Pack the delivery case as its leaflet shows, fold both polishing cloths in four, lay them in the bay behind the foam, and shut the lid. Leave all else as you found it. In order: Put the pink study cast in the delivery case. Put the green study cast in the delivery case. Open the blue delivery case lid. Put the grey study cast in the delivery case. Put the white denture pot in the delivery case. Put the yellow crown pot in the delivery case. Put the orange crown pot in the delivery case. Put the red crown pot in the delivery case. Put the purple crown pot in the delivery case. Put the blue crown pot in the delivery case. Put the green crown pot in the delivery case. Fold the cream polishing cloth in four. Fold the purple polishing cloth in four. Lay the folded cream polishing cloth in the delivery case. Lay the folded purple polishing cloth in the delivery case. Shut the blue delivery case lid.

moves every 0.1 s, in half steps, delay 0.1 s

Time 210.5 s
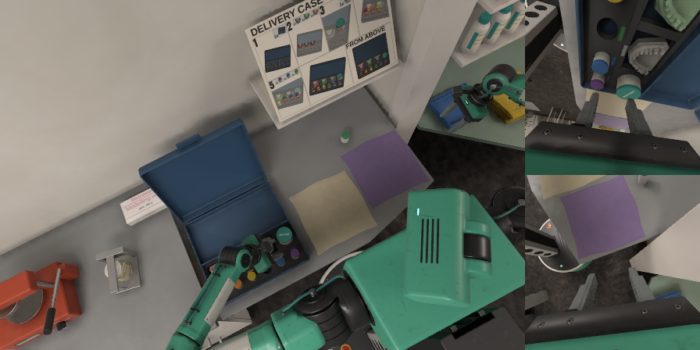C567 R614796411459591488472500596052e706733357 L469814314547583529448500585044e413736217

L519490574496484506500
L526492576496482506503
L532492580496480506500
L535490583498480505500
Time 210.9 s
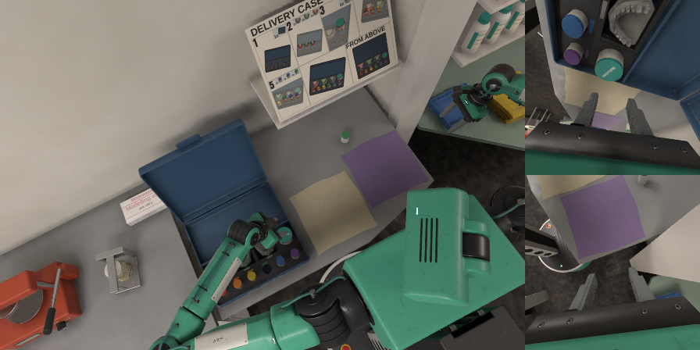C567 R614796411460591488472500596052e706733357 L474811334539587531436501577047e409757238

L539492582498480505500e504560611
L540494579496482506500
L543494576496482506500
L546494573496480506503
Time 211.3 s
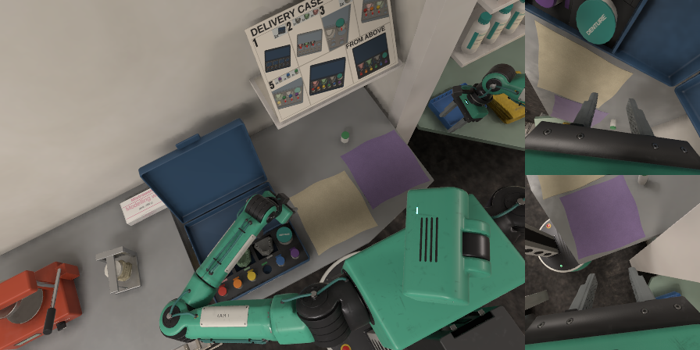C567 R614796411460591488472500596052e706732357 L483810353531589533426501567047e411769263

L546496571496480506500
L547498568498480505500
L554498564501480502500
L559500560506478498500
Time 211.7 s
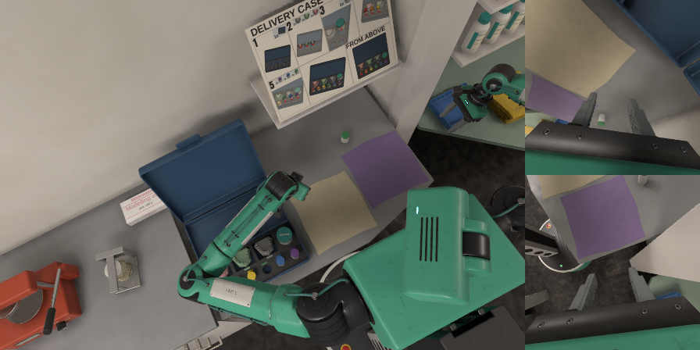C567 R614796411459591488472500596052e706732357 L493809369522591535416500554050e419777286

L565502560508478497500
L573504557508478497500
L575504557508478499500
L575508557508478499500e566524574
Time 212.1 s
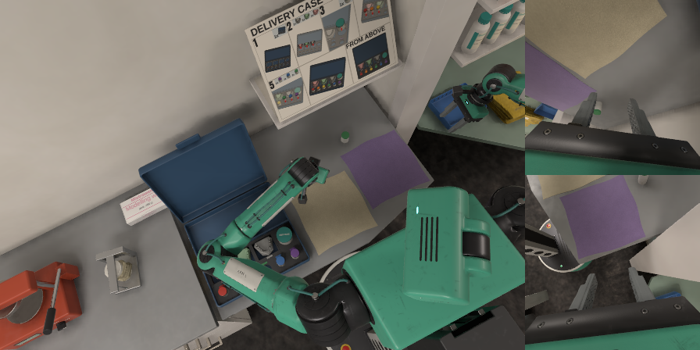C567 R614796411459591488472500596052e706732357 L509810383517589542408499539050e432785304

L574510555508478497500
L571510554508476497500
L563512554508476497500
L553514556508478497500
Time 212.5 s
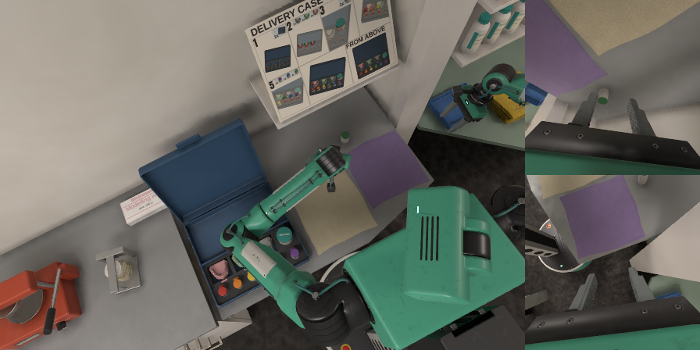C567 R614796411459591488472500596052e706732357 L525813396510587549402499522050e449790318

L540516554508480497500
L527522552506482498500
L515536554500488500500
L506546555494496500500
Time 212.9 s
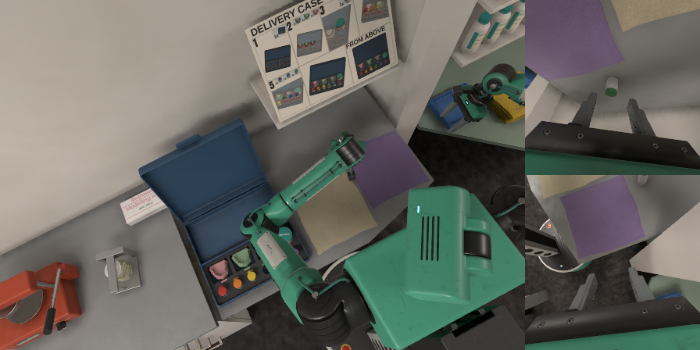C567 R614796411459591488472500596052e706732357 L534818409503585553400500507050e461793325

L499542545492500501500e527492522
L495532529494500500500
L496516512
L496504501
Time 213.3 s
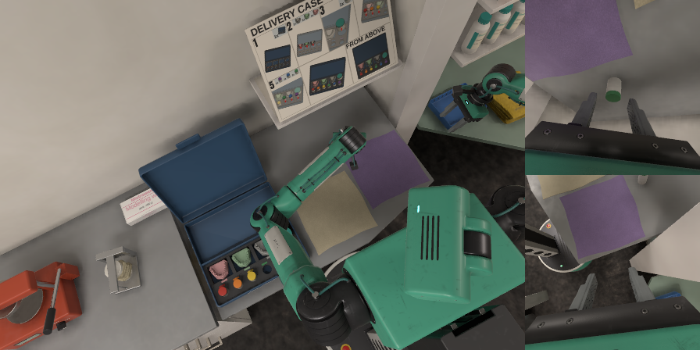C567 R614796411459591488472500596052e706732357 L534826418502587549400499506050e465792328

hold
hold
hold
hold
hold
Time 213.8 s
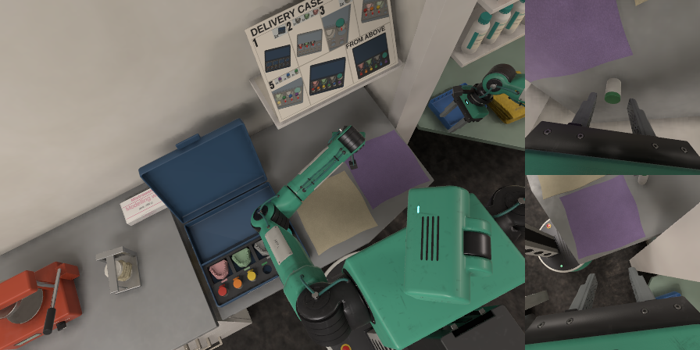C567 R614796411459591488472500596052e706732357 L534827418503587548400500506050e465792328

L497498497
hold
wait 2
L501506502496500499503
L501514508494500500495
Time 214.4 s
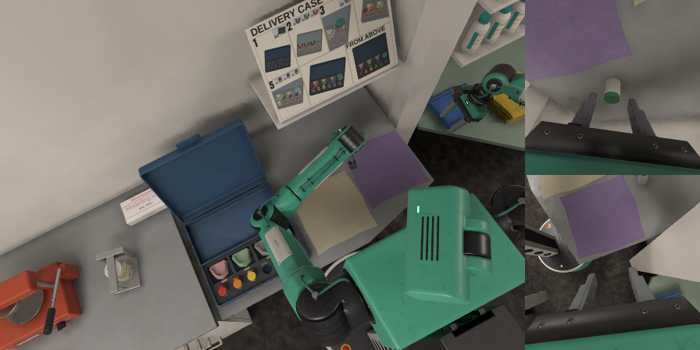C567 R614796411459591488472500596052e706732357 L534827418503587548400500506050e465792328

L501522515492500501496
L500526517487500500500
L498520513489500499495
L501512508494500500500
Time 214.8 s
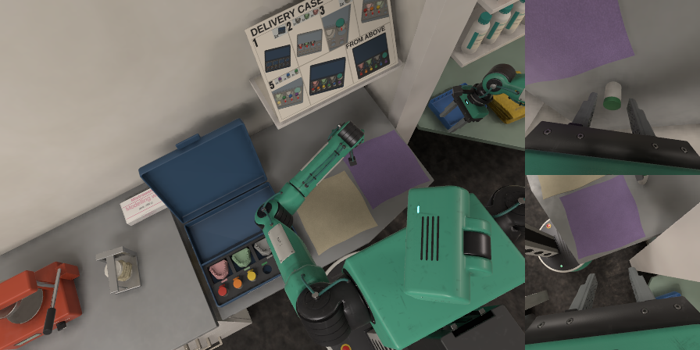C567 R614796411459591488472500596052e706732357 L534832422502591542400500506049e469791331

L499506503
hold
hold
hold
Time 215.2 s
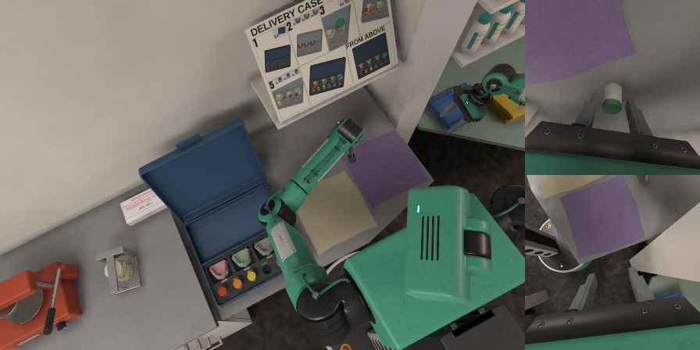C567 R614796411459591488472500596052e706732357 L534834423502592539400500506044e471791332

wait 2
L499496498500500500496
hold
L499498498500500500496
L499498496500500500496
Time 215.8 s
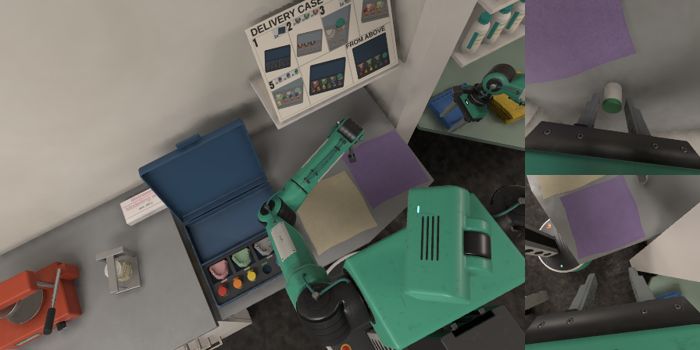C567 R614796411459591488472500596052e706732357 L534834423502592539400500506038e471791332

L501498496500500500496
L499498498500500500496
L499498498502500499496
L499498498502500499496
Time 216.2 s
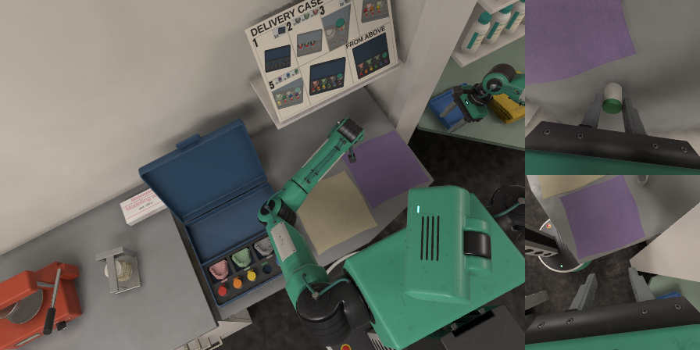C567 R614796411459591488472500596052e706732357 L534834423502592539400500506030e471791332

L499498496500500500496
hold
L499498498500500500496
L499498498500500500505
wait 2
L499478492508500499500
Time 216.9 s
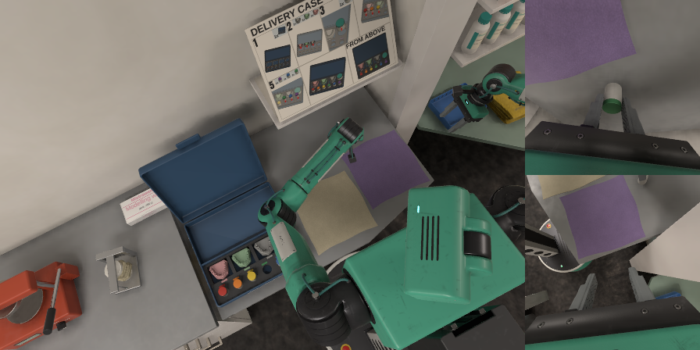C567 R614796411459591488472500596052e706732357 L534834423502592539400500506029e471791332

L499456485518500498500
L496442470521500499500
L496438453516500499500e459498480
L495444436513500500500
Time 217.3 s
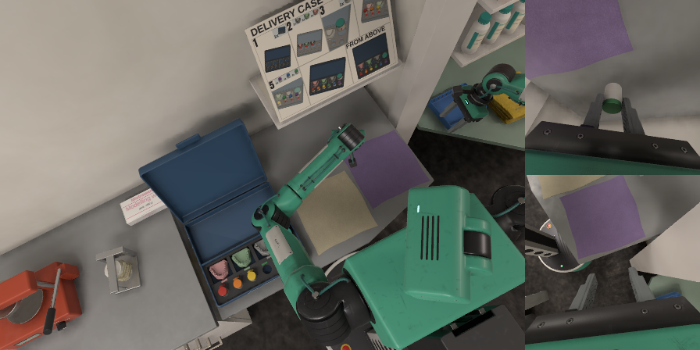C567 R614796411459591488472500596052e706732357 L534823417503586551400500506029e463791327

L492454429508502499500
L484466429500510500500
L473474433494520502500
L459480436492524503500
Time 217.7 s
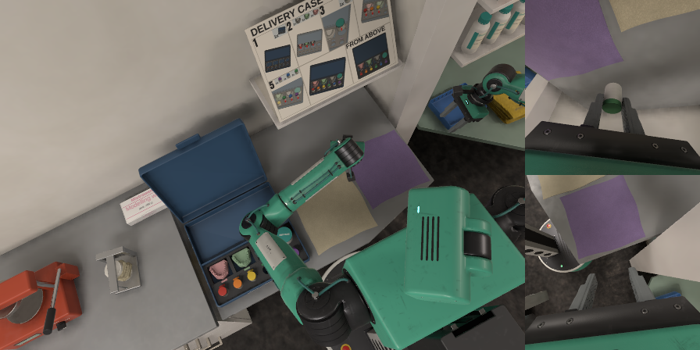C567 R614796411459591488472500596052e706732357 L531815404506585553401500512029e456792322

L446484436492524503500
L436484438492524503500e427474449
L430484438492524503500e423468444
L423488438492522503500
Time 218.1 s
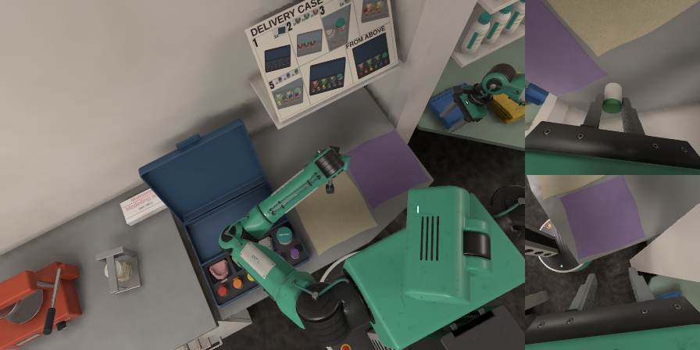C567 R614796411459591488472500596052e706732357 L517811388514587546405499532029e437786309

L420492439492522503500
L421492438492524501500
L425494435492524501500
L430496431492522503500
